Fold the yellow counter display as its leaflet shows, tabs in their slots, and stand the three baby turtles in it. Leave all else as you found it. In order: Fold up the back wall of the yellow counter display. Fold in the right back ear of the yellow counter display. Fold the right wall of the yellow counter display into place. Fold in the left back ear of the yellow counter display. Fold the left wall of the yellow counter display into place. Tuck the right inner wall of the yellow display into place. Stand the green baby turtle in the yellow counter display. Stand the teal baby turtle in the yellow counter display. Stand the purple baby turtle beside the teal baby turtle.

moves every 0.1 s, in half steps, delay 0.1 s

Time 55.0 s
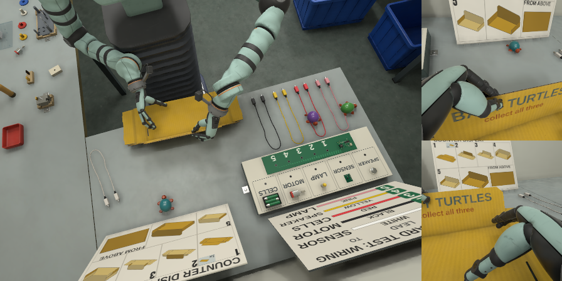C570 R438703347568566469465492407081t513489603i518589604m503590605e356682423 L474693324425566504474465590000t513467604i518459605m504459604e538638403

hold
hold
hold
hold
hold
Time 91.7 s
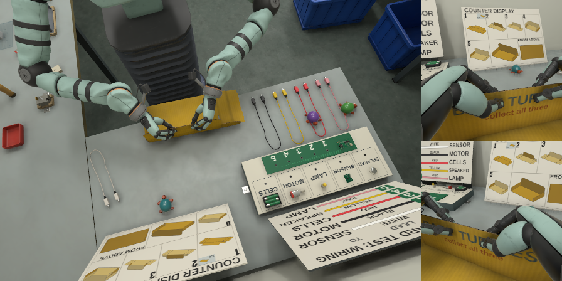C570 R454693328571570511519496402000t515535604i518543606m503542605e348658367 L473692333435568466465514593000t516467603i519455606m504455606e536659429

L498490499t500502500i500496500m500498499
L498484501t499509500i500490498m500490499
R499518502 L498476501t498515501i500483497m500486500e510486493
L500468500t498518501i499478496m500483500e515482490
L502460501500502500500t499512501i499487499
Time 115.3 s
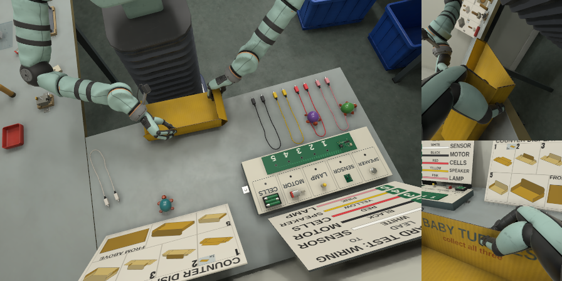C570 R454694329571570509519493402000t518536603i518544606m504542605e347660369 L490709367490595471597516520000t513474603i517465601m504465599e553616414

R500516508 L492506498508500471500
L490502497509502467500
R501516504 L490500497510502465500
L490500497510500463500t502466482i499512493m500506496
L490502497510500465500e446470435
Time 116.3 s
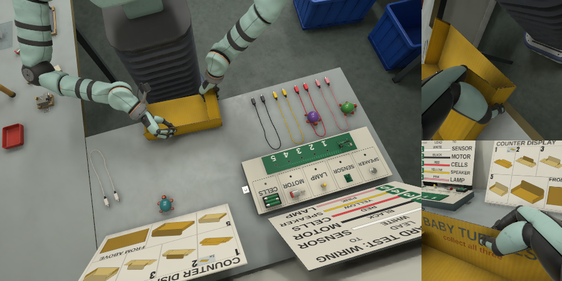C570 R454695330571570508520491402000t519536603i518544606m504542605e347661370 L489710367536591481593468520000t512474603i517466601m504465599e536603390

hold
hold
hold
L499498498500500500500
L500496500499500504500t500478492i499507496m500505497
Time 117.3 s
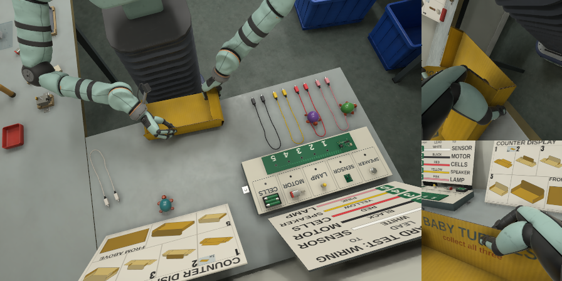C570 R454695330571570508520491402000t519537603i518544606m504542605e347661370 L489709368517596477597487519001t513477604i517464602m504464599e544605398

L498486499492500535500t499505500i501486502m500487503
L498484499491500537500t500510500i501474503m500484504
L502482501491500537500t500516500i500473503m500475505
L506482502491500537500t500521499i500477501m500476503
L512484503492500535500t500518499i500483501m499479502
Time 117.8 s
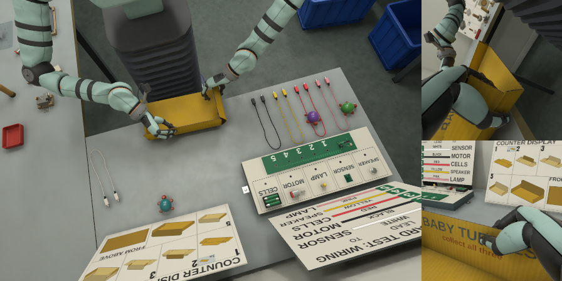C570 R454695330571570508520491402000t519537603i518544606m504542605e347661370 L488705367484594471596522518041t513492604i518437605m504441604e553613413

L515486504492500535500t500508500m499486500
L515488504493500538500t500499501m500493500
L514490502493500538500t500495501i500498500m500497500
L512492501492500535500t500495500
L508492502492500535500t500497500
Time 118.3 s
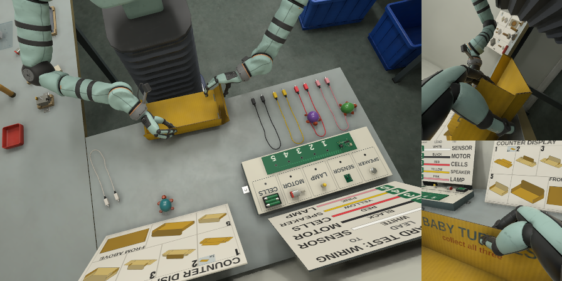C570 R454695330571570508520491402000t519537603i518544606m504542605e347661370 L491701368453581465583554515066t513501604i518423606m504423605e556621423

L505490504492500535500
L502488501493498533500
L496486499495498532500
L494488500496500530500e487530494
L492490500495500526500
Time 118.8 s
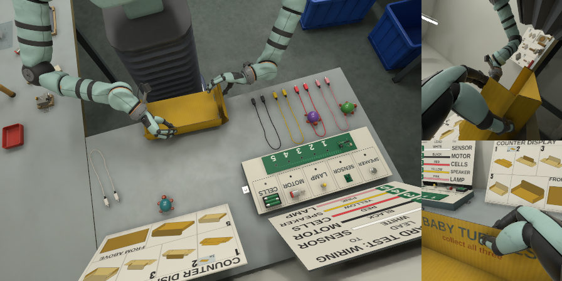C570 R454695330571570508520491402000t519537603i518544606m504542605e347661370 L491697368431560461561578512064t512500604i518423606m504423605e554631426

L488494499494500519500
L488496499496500513500t501499500
L488496499500500508500t501498500
L490498499499500504500
L492500498t501498501
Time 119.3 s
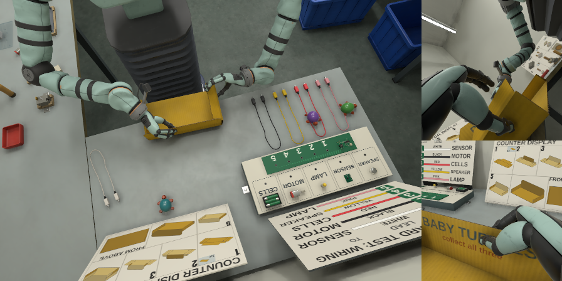C570 R454695330571570508520491402000t519537603i518544606m504542605e347661370 L489696368423549459550586509064t512500604i518423606m504423605e552636425

L496500499499500502500
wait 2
Lt501498500
hold
L496500501500498500500t501496500i500503500m500505500
L495502503t500491500i500509500m500510500
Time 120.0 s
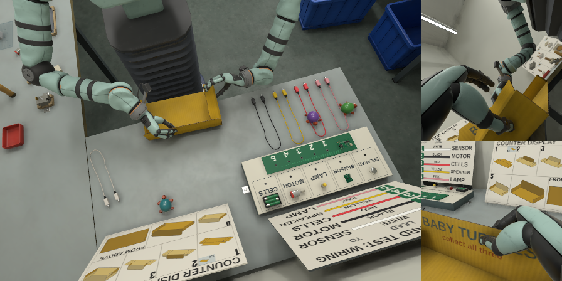C570 R454695330571570508520491402000t519537603i518544606m504542605e347661370 L488696368422548459549587509063t512499605i518423606m504423605e551637424

L495504505500498500500t501488500i500511500m500512500
L497508503t501488500i500510500m500510500
R499512504 L499510502t502489500i500504500m500505500
L502510501t502496500i500505500m500503500
L502508501t502496500
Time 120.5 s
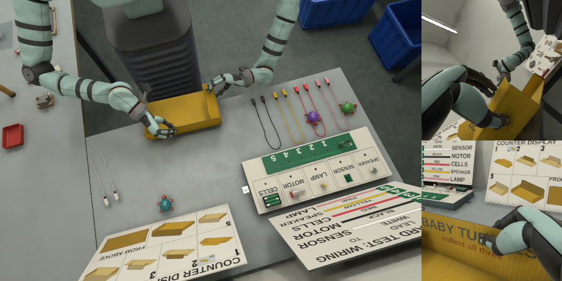C570 R454695330571570508520491402000t519537603i518544606m504542605e347661370 L489698369423548458549587510040t511488604i518435606m504437605e551638425

Lt501496500
L498502499t501495500i500504499m500502500
Lt502486498i499509498m500505499
Lt502489498
Lt501496500i500503500m500501500
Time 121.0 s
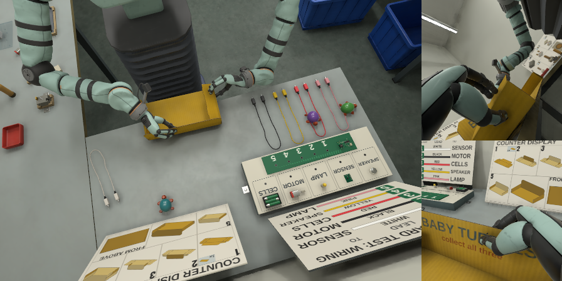C570 R454695330571570508520491402000t519537603i518544606m504542605e347661370 L490700369423548458549587510031t512484604i518441605m504440605e550640425

hold
L494496498502500494500t500496500i500502500m500502500
L492496498503500482500
L492498498505500474500t500496499
L490496497506500471500t500498499
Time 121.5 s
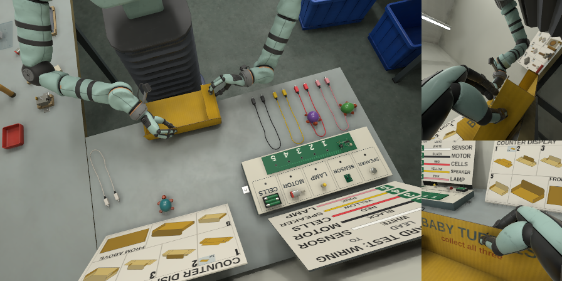C570 R454695330571570508520491402000t519537603i518544606m504542605e347661370 L489700369428556459556582511024t513481604i517445605m504443605e551637425

L492496500507500469500i500499500
L492496498507500469500t500500501
L492500498507500469500m500499501
L492502500507500469500t500501500
L492506498507500469500
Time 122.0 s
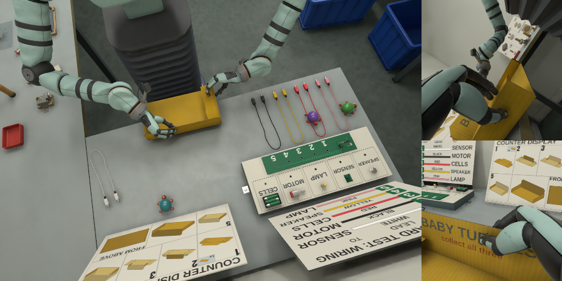C570 R454695330571570508520491402000t519537603i518544606m504542605e347661370 L488700369448577463578561516026t513482605i517443605m504443605e555626425

L492508498507500469500
L493508496507502469500
L493510496507502467500t500502501i501495501m500495500
L495516496507500469500
L495520496508500473500t500501500i501494501
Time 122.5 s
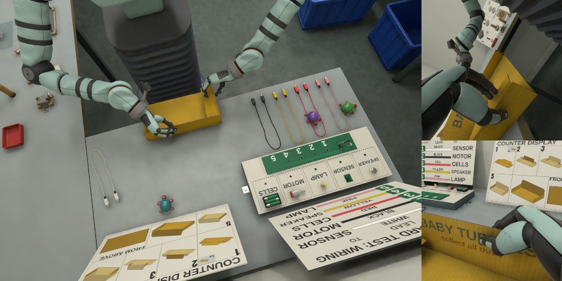C570 R454695331571570508520491402000t519536603i518543606m504543605e347661371 L487702369472590468592535519030t513483605i517440605m504440605e556618421

L495520496506500479500
L497518497505500483500i501501500
L497514497506500481500
L496506499505500476500i501502500
L492504500506500473500
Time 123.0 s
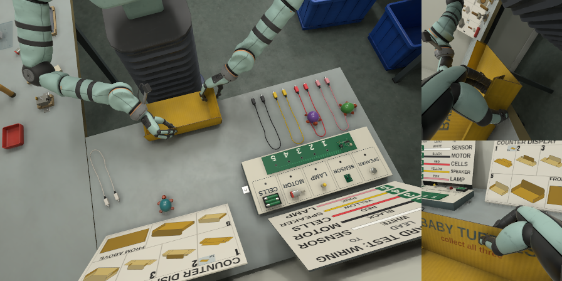C570 R454695329571570508520491402000t519537603i518544606m504542605e347661370 L487707368491596472597515520034t513483604i518435606m504438605e553615414

L492504500507500469500i500503500
L496504501505500476500
hold
Li499502499
hold
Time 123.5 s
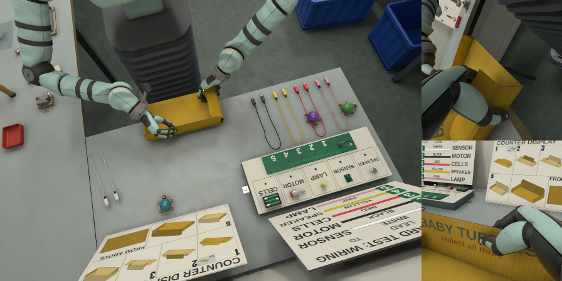C570 R454695330571570508520491402000t519536603i518544606m504543605e347661370 L486708368508597475598497520035t513484604i518437606m504438606e548610405

hold
hold
L502500501501500496500t500500501i500504500m500506499
L504502501m500506500
L506502502m500505500
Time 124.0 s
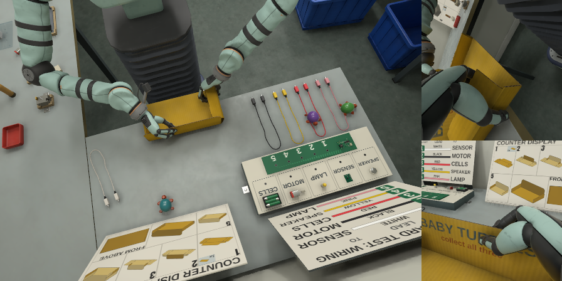C570 R454695330571570508520491402000t519536603i518544606m504542605e347661370 L487708368509597476598496520032t513485605i517439605m504441605e548609404

L510500501499500504500t500500499i501504500m500505500
L510500501497500512500m500505500
L510498503497500518500i500504500m500505500
L510498503496500522500i500504500m500505500
L510498501494500521500i500504500m500505500
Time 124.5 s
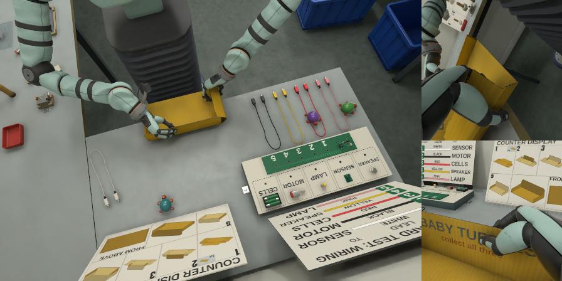C570 R454695330571570508520491402000t519537603i518544606m504543605e347661370 L489708368500597474598506520027t513485604i518443605m504448605e551611408

L508498502494500521500i500504500m500505500
L506496502494500519500i500504500m500505500
L504496501496500513500i500504500m500505500
L502498501497500510500i500505500m500505499
L499498502499500504500i500505500
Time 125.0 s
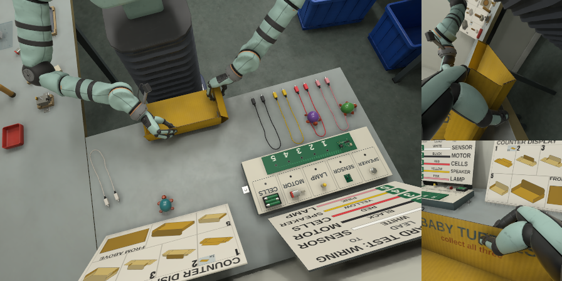C570 R454695330571570508520491402000t519537603i518544606m504542605e347661370 L490708368484594470596522520020t513485604i518449605m504456606e554616417

L499498502501500498500i500505500m500502500
Li500505500
Li500505500
Lt501490499i500505498m500502499
Lt502473493i499515492m500507495
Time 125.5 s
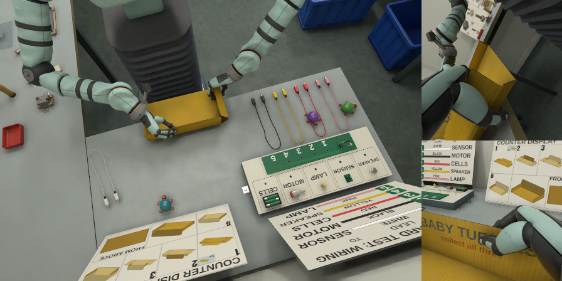C570 R454695330571570508520491402000t519537603i518544606m504542605e347661370 L490708369484594470595522519015t513484604i518455606m504459605e554617417

Lt504461483i498523486m501512492
L498498499501500498500t504468485m501511494
L494498500502500484500t503472487m502511495
L492500500506500471500t503468483i498520487m501512493
L492502500507500467500t504467481m501512492
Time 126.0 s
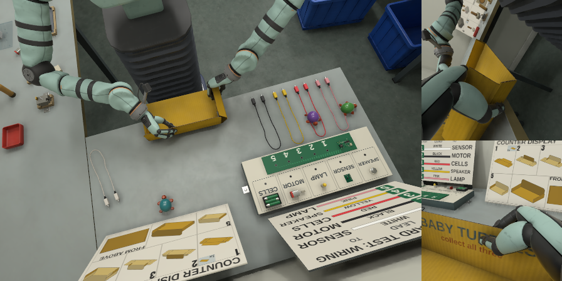C570 R454695330571570508520491402000t519537603i518544606m504542605e347661370 L490708369491596472597515520000t514473603i517463602m504463604e554615415

L496500499506500473500i498519488
L500498500501500496500
L504498501497500518500
L507498504494500529500
Rt499535476i497472483m500486491 L507498504494500529500
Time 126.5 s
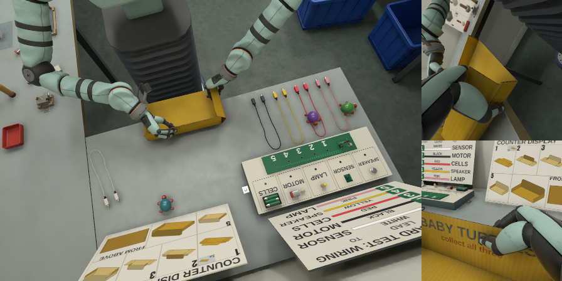C570 R454695330571570508520491402000t520537603i518544606m504542605e347661370 L489708368496596473598509520000t514473603i517464603m504464603e552612410

L504498501494500519500
L502498501497500510500
hold
L500498500498500501500
hold
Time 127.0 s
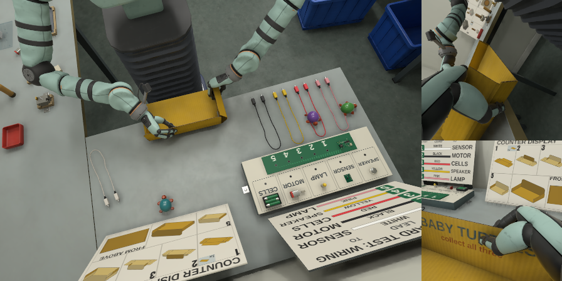C570 R454695330571570508520491402000t519537603i518544606m504542605e347661370 L490708369484594471595522520000t514473603i517464603m504464603e554617417

hold
R499506502t499528483i498478488m500489493 L499500502
R499502502t499510496i499492497m500496498 L499502502
R499498502t500499500i500501500m500501500 L500504500
R500492500t500499500i500501500m500501500 L500504500
R500482500t500499500i500502500m500502500 Lt503466481i498517488m501512492
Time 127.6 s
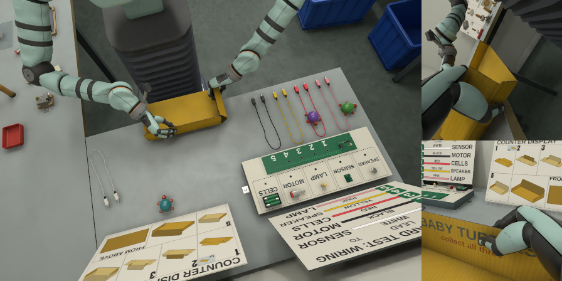C570 R454695330571570508520491402000t520535603i518545606m504543606e347661370 L490708369484594470595523520000t514473603i517464603m504464603e554618417

R499470504500502500500t500499499i500502499m500502499
R499464512500514500500t499495499i500507499m500506499e505512512
R502460521501528498500t496488501i500511500m500511500e519534535
R503458526499534498500t495483502i500517500m499516500e532546547
R503462526499536498500t495481501i500517500m499521499e541548551 Li498516489
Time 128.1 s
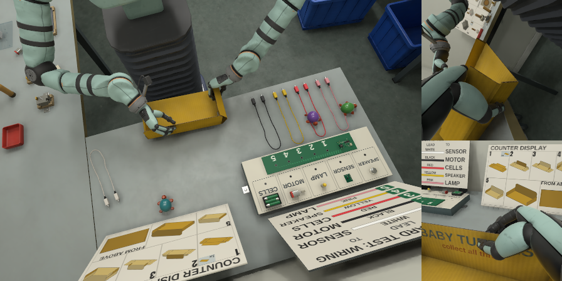C570 R454688332571570501509492401010t518529603i518552605m504551605e349664373 L490709368484594469595523520000t514473603i517464602m504464603e555618418

R503472526501536498500t497481500i500516499m499523497e549548556
R502482528501536498500t498481500i500516500m500520499e554544559 L498500501
R502494530499536498500t499481500i500516500m500515501
R502504530499536498500t499484498i500513499m500513501
R504508530501536498500i500510498
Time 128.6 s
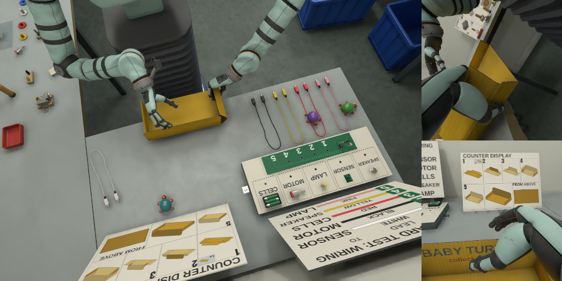C570 R455682338569569477476492403069t513499605i518579606m503582605e361676389 L490709368484594469595523519000t514473603i517464602m504464603e555618418

R504508530501536498500t500495499i500506499m500504500
R501508532499536498500e552514559
R502510530498534499500 Li498515490m501513491
R504518528501534498500
R504530524501532498500e540502541
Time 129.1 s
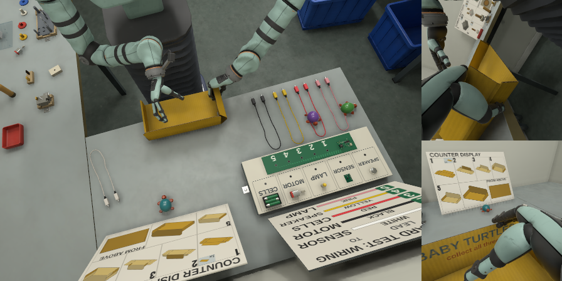C570 R455685345559567455445493417081t513489603i518590604m503590605e375682406 L490709368484594469595523519000t514473603i517464602m504464603e554618418

R502550513500522500500e517500513
R500570500500510500500e501500498
R500580494e494500492
R500578492e495498488
R500556494e497498489
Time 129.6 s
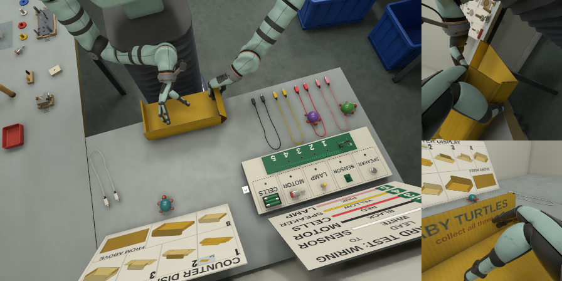C570 R456701347551567446432493427081t513489603i518589604m503590605e380682410 L490709369484594469595523519000t514473603i517464602m504464603e554618418

R499536498e500500492
R498524501e499500496
R498518501e501500498
R498516499e501500496 Li498514491m501513490
Rt495501500m497499501
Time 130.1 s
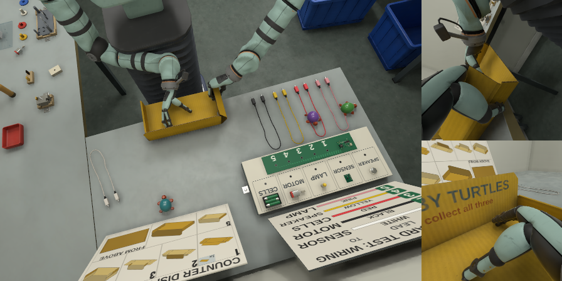C570 R456710346551566445432493427081t517489603i518589604m508591604e380682409 L490709369484594469595523519000t514473603i517464602m504464604e554619418

Rt493501500m495498501
Rt492501500m494498501
R501512498t491501500m493498502 Lt502472487i499511494m501510493
R501514498t490501500m493497502 L501494502503498503500t500490497i499504498m500504498
R501518498t489501500m492497502 L503490503503494505500t500501500i500499500m500499500
Rt488501499 L499486504500496508500t500501500m500499500
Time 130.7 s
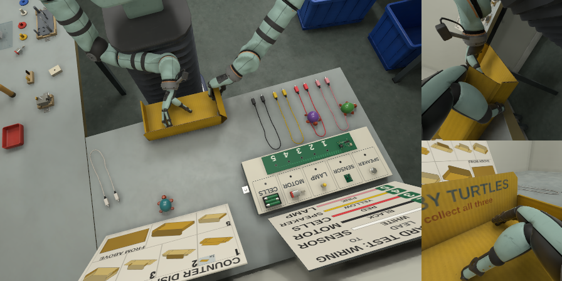C570 R456710347551566445432492427081t518489603i518589604m508591605e379682409 L490709369483594469595523520000t513474603i517463603m504464604e554619418

Rt487501499m491496502 L497484503499498512500t501501499i501499499m500498499
Rt486500499m490495502 L497484503497500518500t501501499i501498500m500497500
Rt485500498m489495501 L498482501496500522500t500503499i501491501m500492500
Rt484500498m489494501 L498478501493500523500t500508500i501480502m500483501e505508520
Rt483500498m489494501 L498478501493500525500t500513501i500473502m500480502
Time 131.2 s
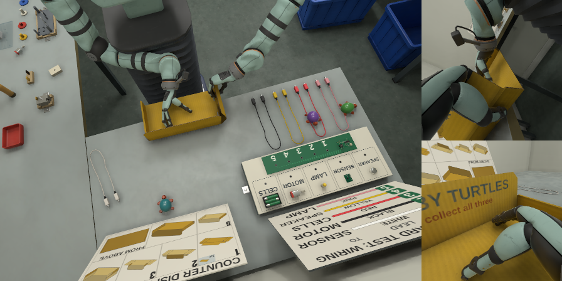C570 R457710347551566445432492427081t517490604i518589604m508592605e380682409 L489705370472590467591536521008t513481603i518460603m504460603e556621423

Rt484500498m489493502 L501482502494500529500t500519500i500475501m500480501
Rt483501498m488493502 L508486502493500531500t500520500i500480501m500481501
Rt482501498 L510488501493500533500t500512500i500487501m500482500
Rt482501498m488492502 L508488500493500533500t500503500
Rt481501497m487491501 L502488499493500533500t500497501
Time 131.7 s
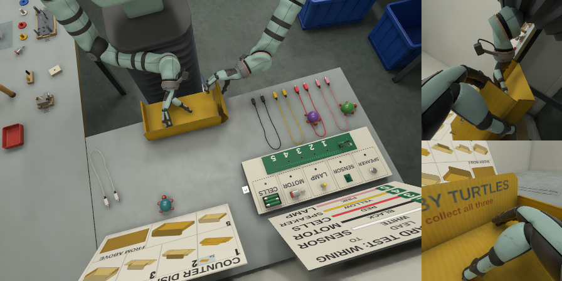C570 R457710347551566445432492427081t516490603i518589604m506592605e380681408 L490700371448576462577561518065t513504604i518425606m504429605e556625428

L499486498491500531500t500495500
Rt481501497 L495488496492498529500t500495500
Rt481501497m487490501 L491488495494498527500
Rt480501497 L489490495496500522500t499497500
Rm487490501 L489494495496500515500t499497500
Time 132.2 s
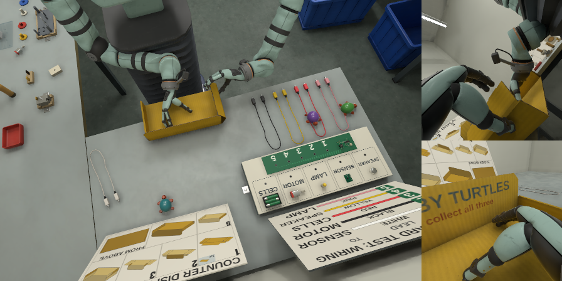C570 R457710346551566445432492427081t515489603i518589604m505591605e380681408 L489696371429555457556582513065t513500604i518422606m504423605e554634429

Rm487489502 L488496497497500510500
Rt480502497 L489498495499500504500
Rm487489502 L491498495499500502500t500497500
Rm487488501
Rt480502497
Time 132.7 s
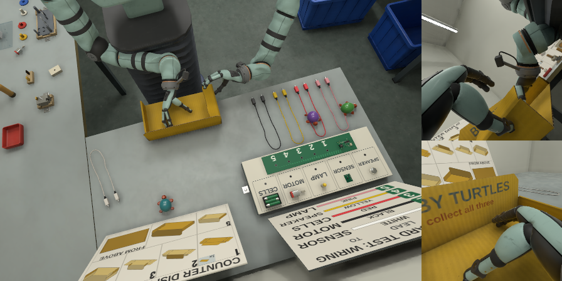C570 R457710346551566445432492427081t514489603i518589604m504591605e380681408 L487695370424548456549587511065t512500604i518422606m504423605e552638429

Lt500496501
Rt480502497m487487501
hold
Rt479502497
Rt480502497
